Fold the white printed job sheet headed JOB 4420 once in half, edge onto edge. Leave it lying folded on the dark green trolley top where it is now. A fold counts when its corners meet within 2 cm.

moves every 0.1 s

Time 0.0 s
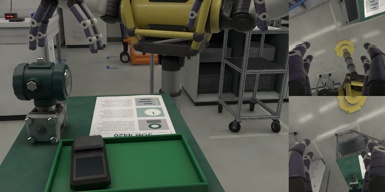C520 R428547517500600500598500478202t529383735i529616735m471616735r471384735e356483608 L568527508500600500402500522202t529617735i529383735m471383735r471617735e684465520

Rt500501500i500499500m500499500r500501500
R501500499500499500500t500503501i500496501m500496501r500504501 L499502498500500501500
R503500497499497501500t500510503i500486504m500486504r500514504 L498505494500499502500
R506501494499493501500t500502501i500497501m500497501r500503501 L497511486500498504500
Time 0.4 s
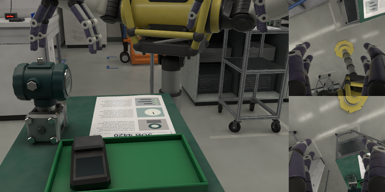C520 R429547516499600499598500481192t529390737i529608737m471608737r471392737e356483607 L568528506498600500402498521202t529617735i529383735m471383735r471617735e684466519

R510502492499489502500t500511502i500484504m500484504r500516504 L495516479501497506500
R512503488498485503500t500499498i500502497m500502497r500498497 L493522472501497509500
R514503486497483503500t500499498 L492526466500496511500e516525497
R516503485497482503500t500499497i500505496m500505496r500495496 L491528464500495512500e517527498
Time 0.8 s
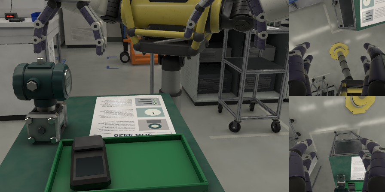C520 R434549511496600496600504505191t529391735i529607735m471607735r471393735e360484602 L564538493486599502402486516202t529617735i529383735m471383735r471617735e688474517

R516502485496482503500t500505501i500495501m500495501r500505501 L490527464500495512500e517528498
R516503485496482503500t500515502i500479504m500479504r500521504 L490527464499495512500e516528499
R515503486496482503500t500506501i500493502m500493502r500507502 L490528464499495513500e517528500
R515503486496482503500t500510501i500487502m500487502r500513502 L491528464499495513500
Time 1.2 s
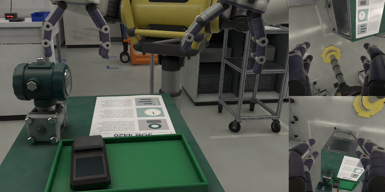C520 R441550504493599491594509532167t529402736i529594738m471594738r471406738e365484596 L558549478470596502405470509202t529617735i529383735m471383735r471617735e693485515

R515502485496482503500t500495498i500508497m500508497r500492497 L491528464499495512500
R515503486496482503500t500502500i500494500m500494500r500506500 L491528464499495512500
R515503485496482503500t500499498i500505497m500505497r500495497 L490528463499494513500
R515503486496482503500t500503499i500501498m500501498r500499498 L491528464498494513500e511523502
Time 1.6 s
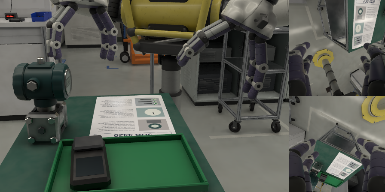C520 R447551497492598484581516556164t529404735i529594736m471594736r471406736e369485592 L553561463456590501410456502202t529617735i529383735m471383735r471617735e696496513

R515503486496482503500t500505499i500500499m500500499r500500499 L491529464498494513500e509520502
R515503486496482503500t500515501i500484502m500484502r500516502 L490529465499495513500
R514503485496483503500t500505501i500494501m500494501r500506501 L490528465499495512500
R515503485496482502500t500510501i500485501m500485501r500515501 L488530469499495511500
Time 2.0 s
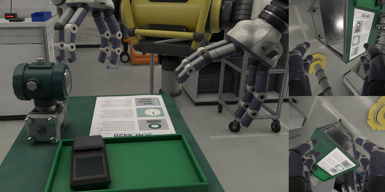C520 R453552491492597478562522575146t529414736i529585737m471585737r471415737e372486588 L548573448442582499419442497202t529617735i529383735m471383735r471617735e697504512

R515503486496481502500t500499500i500498499m500498499r500502499 L483530475498495511500
R514503486496482503500t500508500i500485500m500485500r500515500 L478529483498496510500
R514503486496482503500t500495498i500505498m500505498r500495498 L474528491498497508500
R515503485496482502500t500499499i500504499m500504499r500496499 L474526496498498506500e492507492
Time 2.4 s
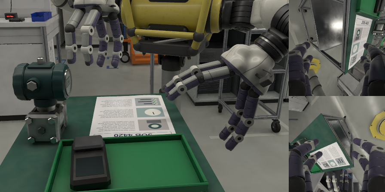C520 R460553484495596472537528589137t529416735i529579736m471579736r471421736e375489584 L538585442433574496426433494202t529617735i529383735m471383735r471617735e694511508

R514503485496482502500t500500499i500506498m500506498r500494498 L478522500498498504500
R514502485496482502500t500503500 L485513501498499503500
R515502486496482503500t500504500 L494505500499499502500
R515505487495483503500t500505500i500497500m500497500r500503500
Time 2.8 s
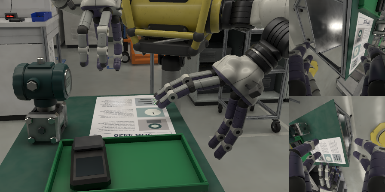C520 R466554478499595468510532594137t529419735i529582734m471582734r471418734e378491581 L533590441431572495428431494202t529617735i529383735m471383735r471617735e691512505

R516509490494484502500t500508500i500492501m500492501r500508501
R517517496492488501500t500504500r500508501e494508502 L500500501
R519526504490492500500t500513500i500478500m500478500r500523500
R521533511487496500500t500500499i500499500m500499500r500501500
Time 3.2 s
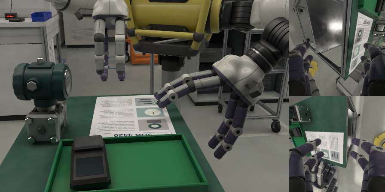C520 R474562476502590457494543590109t529431735i529565735m471565735r471435735e377495581 L533590442431572494429430494202t529617735i529383735m471383735r471617735e692512505

R521537516486498499500t500498500i500503500m500503500r500497500
R519533516488499498500t500501500i500502499m500502499r500497499
R514526513492499498500t500502500i500501499m500501499r500499499
R509515508496499498500t500501500
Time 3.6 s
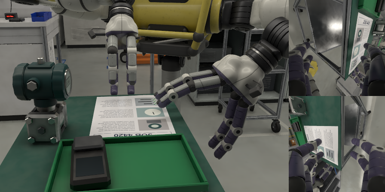C520 R482574481504582443493557582115t529429734i529570734m471570734r471430734e373502582 L533590442430572494429430494202t529617735i529383735m471383735r471617735e692512506

R503506503r500498500
R500502501501500499500
hold
Rt500501500i500498500m500498500r500501500
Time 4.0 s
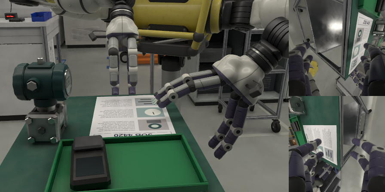C520 R482575482505582443494557582117t529429734i529571734m471571734r471429734e372503582 L533590442431572494428430494202t529617735i529383735m471383735r471617735e692512506

Rt500503500i500496500m500496500r500504500 L494501500500500499500
R501501501t500508500i500488500m500488500r500512500 L485501501500500498500
R501502501t500505500i500493500m500493500r500507500 L474502503500500496500
R501503501t500515499i500480498m500480498r500520498 L464502504500500494500e465481480
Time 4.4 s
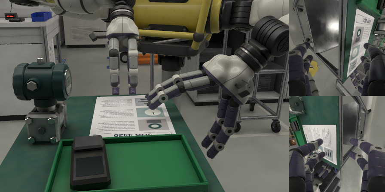C520 R482576482505582443494557582100t529436734i529562734m471562734r471438734e372503582 L525591443433574495426433494202t529617735i529383735m471383735r471617735e686510502

R501502502t500501500i500501500m500501500r500499500 L461503504500500494500e459479479
R502502502t500500501i500503501m500503501r500497501 L463504503500500495500e459481481
R502503502t500497500 L475509503500500496500e471490487
R502503501t500501500i500499500m500499500r500501500 L488511501e487497494
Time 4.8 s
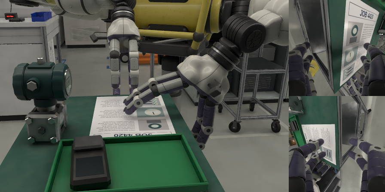C520 R483577483505582443494557582096t529439735i529561735m471561735r471439735e373503581 L512593444439579496421439493202t529617735i529383735m471383735r471617735e670503494

R502503502t500503499i500495499m500495499r500505499 L497510503e498500499
R503502502t500509499i500485498m500485498r500515498 L501505507e505501502
R503502503t500503500i500496500m500496500r500504500 L502502513
R502502502t500512499i500485498m500485498r500515498 L503501517
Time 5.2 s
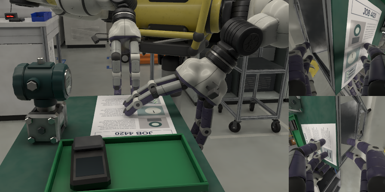C520 R484578484505582443494557582081t529445734i529551734m471551734r471449734e373504581 L512595447438579495422438494202t529617734i529383735m471383735r471617734e670503494

R502503502t500499501i500502501m500502501r500499501 L503501519
R502503502t500504500i500494500m500494500r500506500 L503500520
Rt500500501i500504502m500504502r500496502 L502500517
R501501501r500497501 L502500514
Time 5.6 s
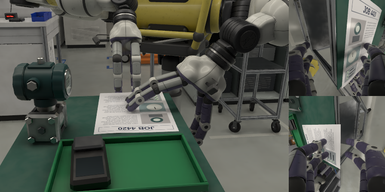C520 R485579484505582443494557582073t529450734i529548734m471548734r471452735e373504581 L513595455438578495422438494202t529617734i529383735m471383735r471617734e674502496

L501500508
Ri500502500
L500500500
hold
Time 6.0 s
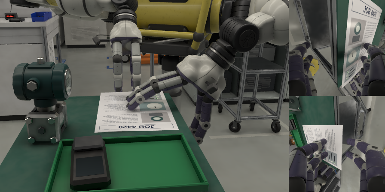C520 R485579484505582443494557582075t529450735i529551735m471550735r471450735e373505581 L513595457438579495422438494202t529617734i529383735m471383735r471617734e674502496

Rt500501500i500499500r500501500
hold
R500501499t500502500i500498500m500498500r500502500
Rt500502499i500497499m500496499r500503499
R500501498t500505499i500492498m500492498r500508498
R500501498t500501500i500498500m500498500r500502500 Lt500499500
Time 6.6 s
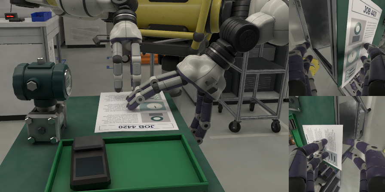C520 R485579484505582443494557582068t529453734i529546734m471545734r471454734e373505580 L513595457438579495422438494202t529617734i529383735m471383735r471617734e674502496

R500501498t500504500i500495500m500496500r500505500
R500501498t500504501i500498501m500498501r500502501
R500501497t500501500i500499500m500499500r500501500 Lt500499501
R500501497t500503499i500495499m500494499r500505499
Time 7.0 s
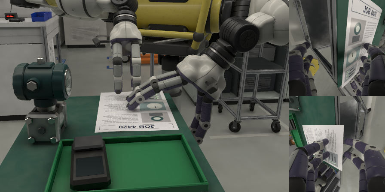C520 R485580483505582443494557582060t529457735i529543734m471543734r471457734e374505580 L513595457438579495422438494202t529617734i529383735m471383735r471617734e674502496

R499501497t500505500i500496500m500496500r500504500
R499501498t500504501m500496501
R500502498t500503501i500497501m500497501r500503501
R500501498t500505500i500496500m500496500r500504500
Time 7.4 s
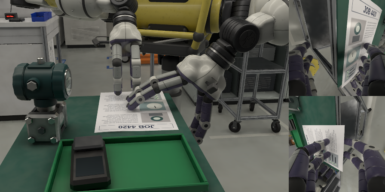C520 R485580482505582443494557582052t529461735i529539734m471538735r471461734e374506580 L513595457438579495422438494202t529617735i529383735m471383735r471617734e674502496

R500500498t500506500i500496500m500495500r500504500
R500497498t500505500i500495500m500495500r500505500
R500495499t500501500i500500501m500499500r500500501 Lt500498500
R500492500t500504499i500496499m500495499r500504499
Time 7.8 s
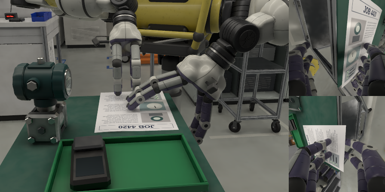C520 R485579481505582443494557582041t529467735i529534735m471533735r471466735e374505580 L513595457438578495422438494202t529617735i529383735m471383735r471617734e675502496

R500490500t500505500i500495500m500495500r500505500
R500489500m500495500
R500490500t500504500i500496500m500496500r500504500
R499490500t500504500i500495500m500496500r500505500e501491502
